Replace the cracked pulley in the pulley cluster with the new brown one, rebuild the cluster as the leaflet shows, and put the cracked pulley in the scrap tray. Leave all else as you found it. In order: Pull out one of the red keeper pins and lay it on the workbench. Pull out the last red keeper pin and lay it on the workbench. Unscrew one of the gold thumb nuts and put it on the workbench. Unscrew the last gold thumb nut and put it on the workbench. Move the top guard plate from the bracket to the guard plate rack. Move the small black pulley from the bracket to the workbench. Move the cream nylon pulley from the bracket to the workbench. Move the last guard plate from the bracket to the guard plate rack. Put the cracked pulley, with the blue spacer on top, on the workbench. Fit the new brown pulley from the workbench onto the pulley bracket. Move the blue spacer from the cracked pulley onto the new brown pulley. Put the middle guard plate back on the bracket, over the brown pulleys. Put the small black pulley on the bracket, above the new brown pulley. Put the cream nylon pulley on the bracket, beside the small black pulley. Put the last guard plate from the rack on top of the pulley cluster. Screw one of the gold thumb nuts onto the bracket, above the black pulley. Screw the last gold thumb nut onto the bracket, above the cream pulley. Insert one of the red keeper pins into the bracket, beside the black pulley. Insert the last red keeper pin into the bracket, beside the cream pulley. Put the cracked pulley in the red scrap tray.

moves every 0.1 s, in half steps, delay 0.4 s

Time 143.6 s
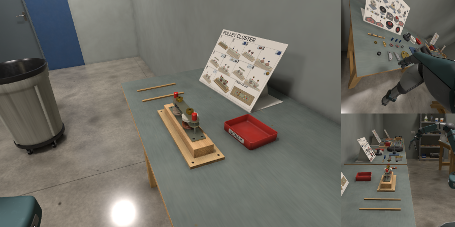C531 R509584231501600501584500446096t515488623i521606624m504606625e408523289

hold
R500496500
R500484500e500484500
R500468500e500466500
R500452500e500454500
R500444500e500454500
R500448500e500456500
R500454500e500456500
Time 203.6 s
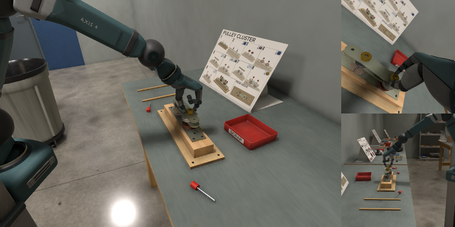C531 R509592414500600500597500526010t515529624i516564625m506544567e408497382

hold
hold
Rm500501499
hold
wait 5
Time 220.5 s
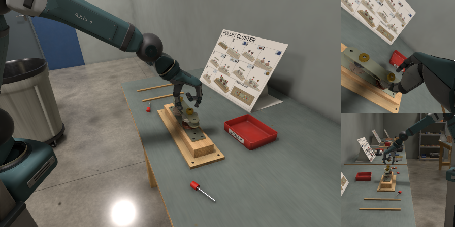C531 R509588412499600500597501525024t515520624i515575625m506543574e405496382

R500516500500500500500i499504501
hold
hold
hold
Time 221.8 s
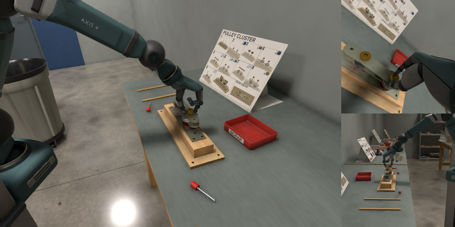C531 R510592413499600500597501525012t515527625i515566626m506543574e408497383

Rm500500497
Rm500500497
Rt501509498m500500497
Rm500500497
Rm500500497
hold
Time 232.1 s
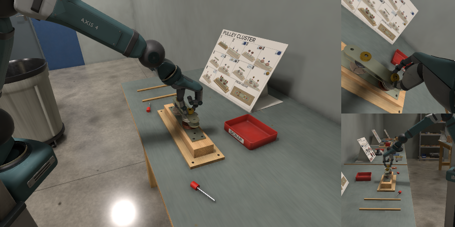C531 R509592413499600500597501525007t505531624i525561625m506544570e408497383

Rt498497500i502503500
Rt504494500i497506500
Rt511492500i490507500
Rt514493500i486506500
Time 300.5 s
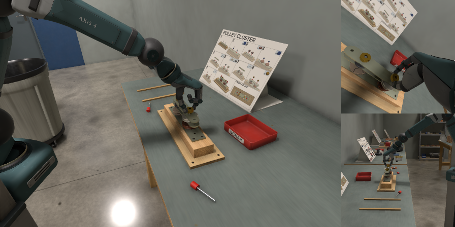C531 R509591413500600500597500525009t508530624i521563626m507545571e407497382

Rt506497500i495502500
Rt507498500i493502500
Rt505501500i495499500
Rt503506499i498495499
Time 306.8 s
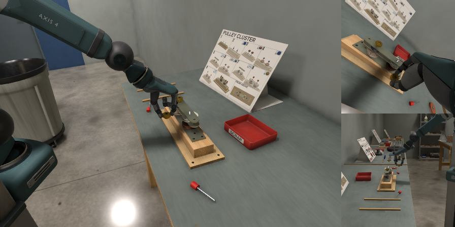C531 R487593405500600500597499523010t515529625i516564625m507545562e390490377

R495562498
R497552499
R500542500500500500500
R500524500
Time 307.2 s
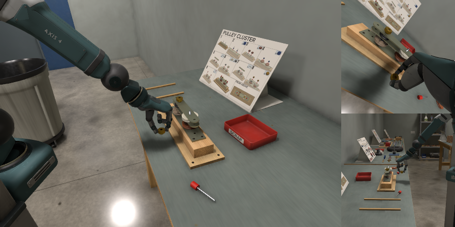C531 R484605403500600500597500523010t515529625i516564625m507545562e395492378

hold
R500500500
hold
hold
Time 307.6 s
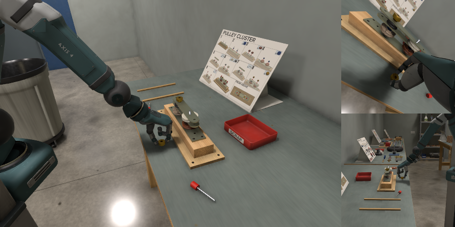C531 R484617403500600500597500523010t515529625i516564625m507545562e404495380

R500502500
R499504498
R499504498
R498504497t503513497
R499504498
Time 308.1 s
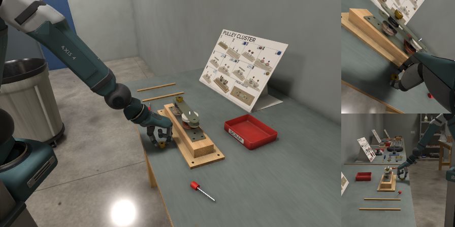C531 R484618403500600500597500523010t515529625i516564625m507545562e405495381

R500504500
R500504500
R500504500
R499504498
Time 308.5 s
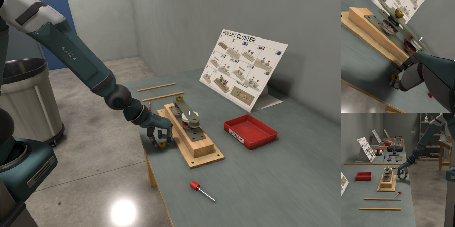C531 R484619403500600500597500523010t516529625i516564625m507545562e405495381

R497506499
R498508501
R500498500
hold
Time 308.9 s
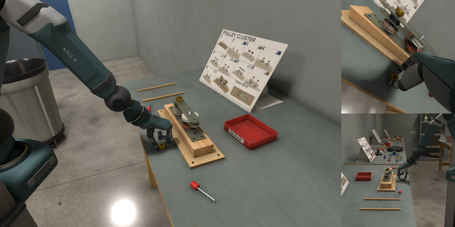C531 R484620402500600500597500523010t517529625i516564625m507545562e406496381

Rt500512496
hold
R500500500
hold
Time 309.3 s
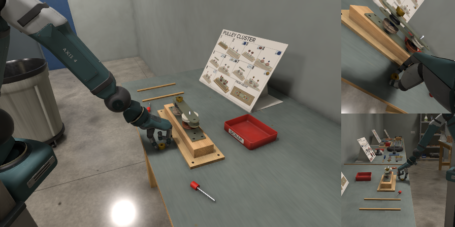C531 R484620402500600500597500523010t517529625i516564625m507545562e406496381

Rt501506499i501494499
Rt501500500i500499500
Rt500498500i500502500
Rt500496500i500504500
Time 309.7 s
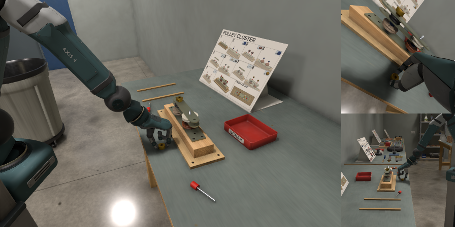C531 R484620402500600500597500523010t516529624i516564625m507545562e406496381

Rt500492500i500509500m500499503
Rt500493500m500498507
Rt499496500m500499509
Ri500501500m500499507
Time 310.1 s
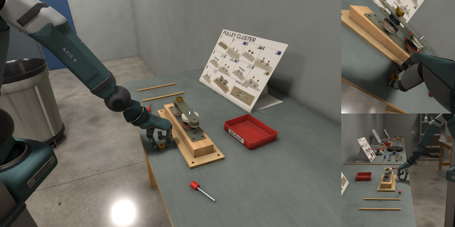C531 R484620402500600500597500523013t516527625i516565626m507545562e406496381

Rm500501505
hold
hold
Rm500500501
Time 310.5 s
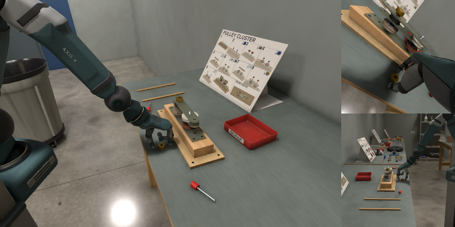C531 R484620402500600500597500523023t516520624i515574626m507543569e406496381

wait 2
R499482503
R500462504
R499448503
R499446503
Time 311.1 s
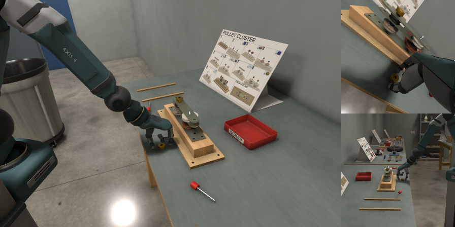C531 R484620402500600500597500523024t515520624i516574626m507544574e406496381

R502442508502500499500
R504440516503500501500
R507440526505500502500
R509442534505502502500
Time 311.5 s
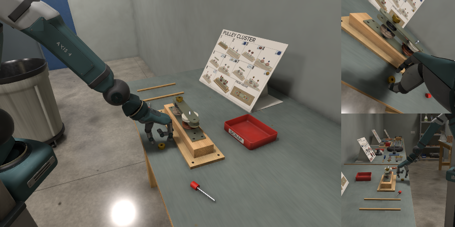C531 R483613403500600500597500523023t515520624i516573626m507543574e401494380

R512448539508502502500
R514450542508504502500
R517452543510504501500
R516452541510504501500
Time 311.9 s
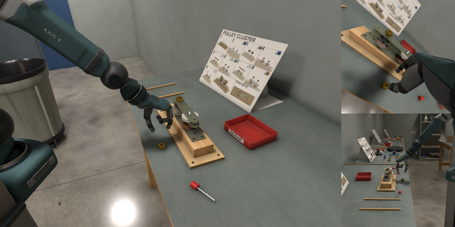C531 R484601406500600502597500523023t515520624i516573626m507543574e393491378

R517456543510504501500
R519460547510506501500
R524474548511506503500
R527486549511508503500
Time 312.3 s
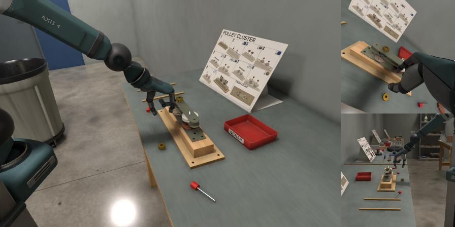C531 R487591414499600508598500520023t515520624i516573626m507543574e390490379

R531496544512508500500
R532504542512508500500
R532506537512508500500
R531506535509508500500
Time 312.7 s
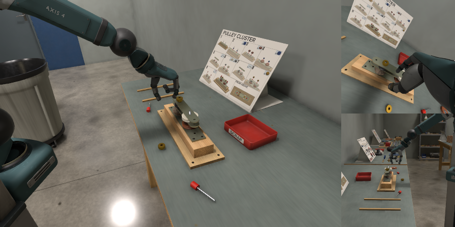C531 R491583423497599515599500516023t515520624i516573626m507543574e391491380

R524520528506506499500
R519536517504504500500
R508546507
R501544502
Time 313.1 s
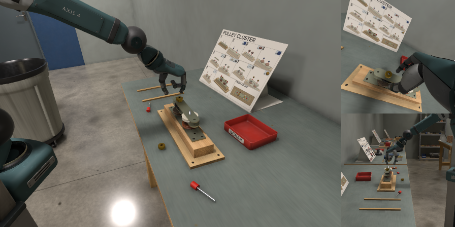C531 R498583432497597522599500510023t515520624i516573626m507543574e398493384

R497528499
hold
hold
hold
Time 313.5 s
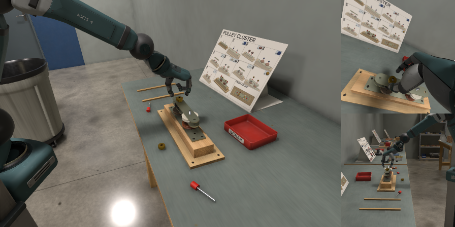C531 R502589437498597526600500508023t515520624i516573626m507543574e404496387

Rt500505500i500493500
R500502500
Rt500505500i500493500
Rt500505500i500493500
Rt500504500i500493500
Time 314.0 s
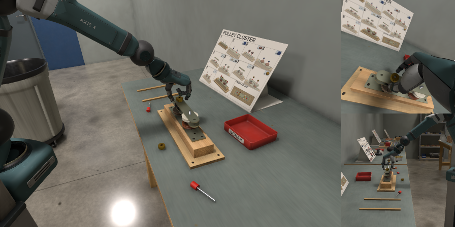C531 R501592436498597526600500508023t515520624i516573626m507543574e405496387

Rt500505500i500498499
Rt500501500i500496499
R497500499t501514496i503482494m500500499
Rt502527489i505469487m500500497
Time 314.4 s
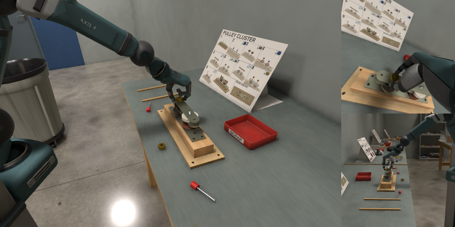C531 R502593436498597526600500508014t515526625i516566626m507543574e405496387

Rt504536483i508460479
Rm500500497
Rm500500497
R498498501499498498500m500500497
R499498503493490499500m500500497
R502498503486482499500
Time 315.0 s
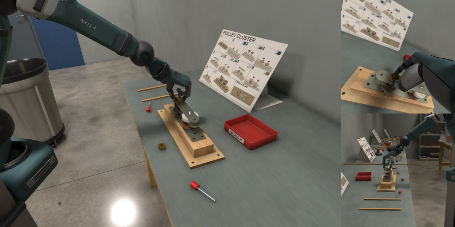C531 R502593436498597526600500508008t516530624i516563626m507544571e405496387

R500498504483478498500i508461480m500500497
R500498504482476496500
R498498505482474496500m500500497
R498498505481474495500
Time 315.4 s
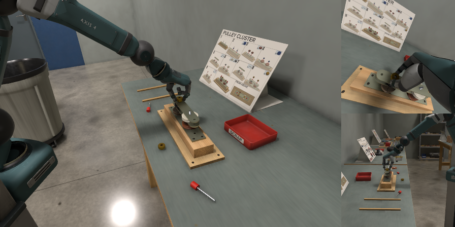C531 R502593436497598521599500514009t517530624i515563626m507544567e406497388

R497500506483474494500
R495498507483474494500t498536484m500501498
R495498507483474494500
R494498510484474493500t495535484i508462479
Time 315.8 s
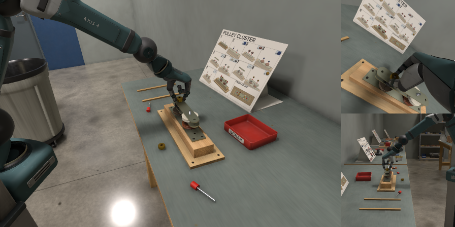C531 R502593436498600509596500529009t520530624i515562626m507544565e406497388

R493498508490482494500
hold
Rt492534484i508461479
hold
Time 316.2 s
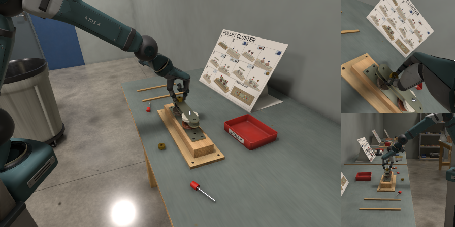C531 R502593436502600497589499546008t523530624i515563626m507545563e407497389

R495498507498498501500
R494498510495490498500
R493498513491484496500
R492498511494486497500
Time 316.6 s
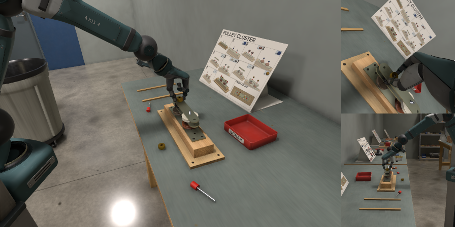C531 R502593436504600494586499550008t522530624i515563626m507545562e406497389

hold
hold
R492498511496490497500
R492498514490484494500t497533484
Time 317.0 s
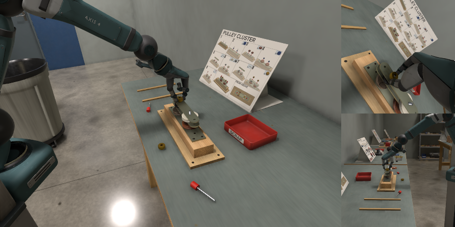C531 R502592436507599491583500556008t518531624i515563626m507545562e407497389

R492498514493486495500
hold
hold
hold
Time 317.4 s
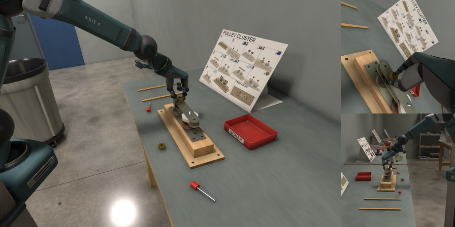C531 R502592436509599488580500560008t518531624i515563626m507545562e406497389

R498500501500500500500
R499498498t507533485i508461478
hold
Rt512533486i507463479
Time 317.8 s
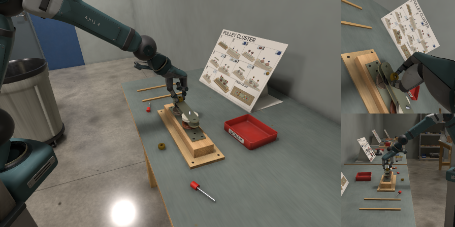C531 R502593437511598487578500563008t511531623i515562626m507545562e406497389

R497498499500500500500
hold
Rt513534485i507464480
hold
Rt513533486i506466482
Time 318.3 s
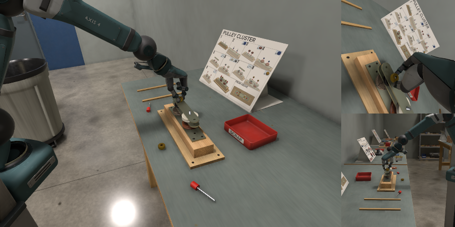C531 R502593437512598487578499563007t506531623i516561625m507545562e406497390

R497498499t506517495i503482493
R495498503499500503500t499500500i501500500
R493498504t499498500i500502500
Rt500496500i500504500
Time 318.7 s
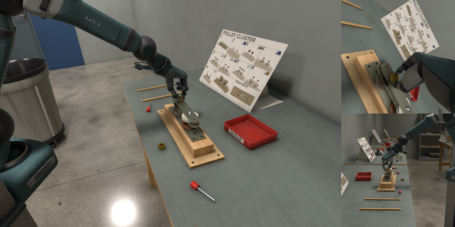C531 R502593437512598487578499563007t507531623i516561625m507545562e406497390

R497500499502504503500t504492500i500508499m500499503
R501500497507512505500t507492501i499508500m500499506
R503498496511520508500t507496501i499506500m499500507
R503498496515526510500i499502500m499500506
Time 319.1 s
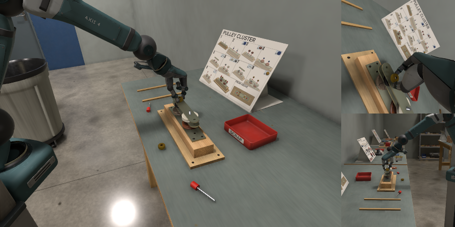C531 R502593438511598487577500563011t506528623i516563626m507545562e406497390

R502498495517526509500m500500506
R502500495514524508500t502501500i500499500m500499504
R503498496510516506500m500500502
R502500499m500500501
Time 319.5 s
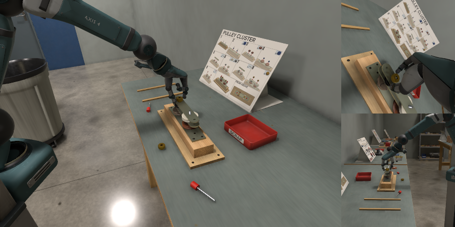C531 R501592438506599491583500555022t513521624i515572626m506544569e407497389

R500500500
Rm500500501
Ri500499500
Rt500504500i500495500
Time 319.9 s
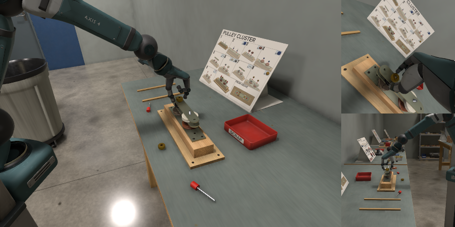C531 R501592437500600499590500543021t515522624i515572625m506543573e407497389

hold
Rt500504500i500495500
Rt500504500i500495500
Ri500495500
R498500501t500503500i500500499
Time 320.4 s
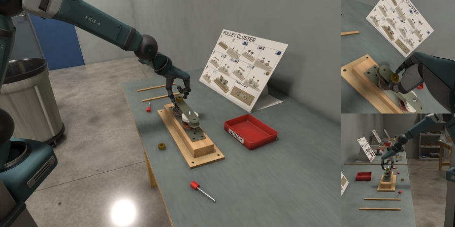C531 R501592437500600500590500543019t515522624i516570626m506543574e407497389

Rt500501500i500496499
Rt501504499i501492498m500500499
R500500500t501507498i501488497m500500497
R500500500
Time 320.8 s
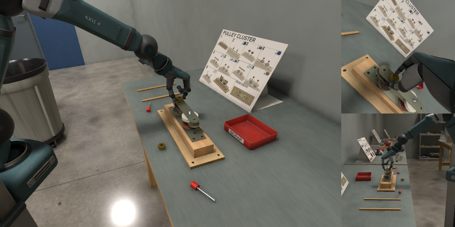C531 R501592437500600500590500543012t515527624i515566626m506543574e407497389

Rt500508498m500500497
Rm500500497
Rm500500497
Rt501508498m500500497
hold
Rm500500497
hold
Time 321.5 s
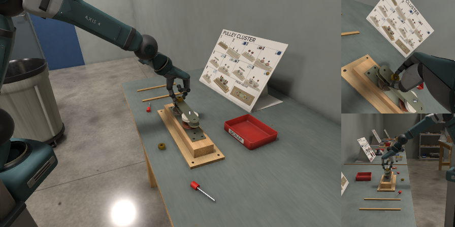C531 R501592437500600500590500543011t515528624i515564625m506544570e407497389

Rm500500497
hold
hold
Rm500501498
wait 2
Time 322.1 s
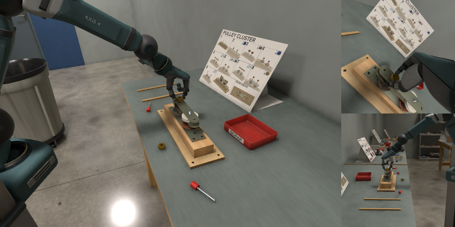C531 R501592437500600500590500543011t515528624i515564625m507544565e407497389

Ri501492498m500500501
Rt500498500i500502500m500499503
Rt500495500i500505500
Rm500500503
Rm500500502
Rm500500502
Rm500500502
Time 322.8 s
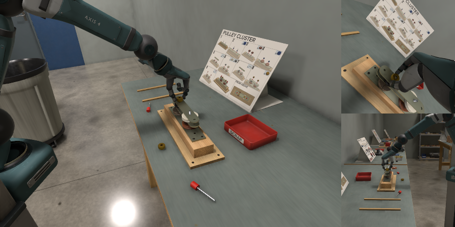C531 R501592437500600500590500543013t515527624i515566625m507544564e407497389

Rt500503500i500497500m500500502
Rt501509499i501491499
Rt501513498i502486498m500500501
Rt498512497i502487497m500500501
hold
Rt497511498i503488497
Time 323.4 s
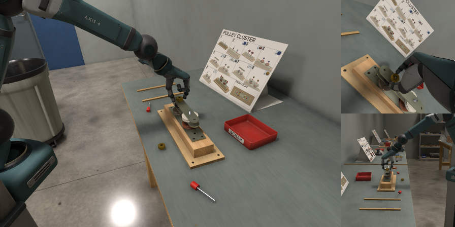C531 R501592437500600500590500543017t515524624i515569625m507544568e407497389

Rt497511498i504488497
Rt496512498i504488497m500500501
Rt496513497i504487496
Rt497514497i503487496
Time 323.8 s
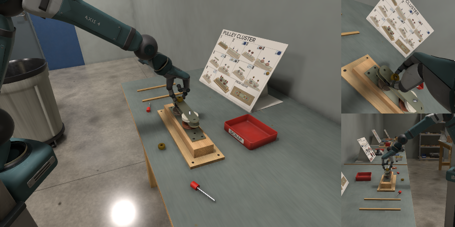C531 R501592437500600500590500543010t514529623i516564625m507544569e407497389

Rt498515498i502486497
R502500499i500487497
Rt496503500i503497500
Rt495500500i504500500
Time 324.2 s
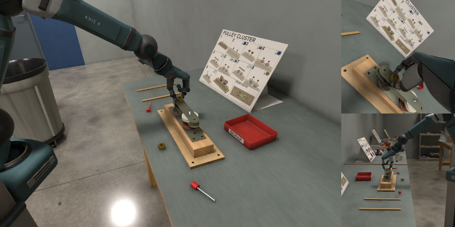C531 R501592437500600500590500543008t509530624i522563626m507544570e407497389

Rt494499500i504502500
Rt498497500i502504500
Rt505494500i496507500
R498500501t512492500i489508500
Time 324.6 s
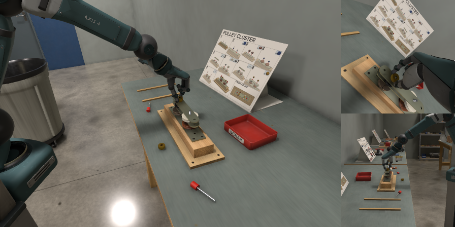C531 R501592437500600500590500543003t503533624i528559626m507544570e407497389

Rt515493499i486506499
Rt511497499i489501499
Rt506504499i494495499
Rt503511498i499489498
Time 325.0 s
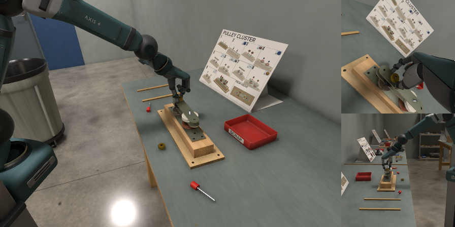C531 R501592437500600500590500543010t502529624i529564626m507544570e407497389

Rt502513498i501487498
Rt499511498
Rt498510498i503488497
Rt497511498i504488497
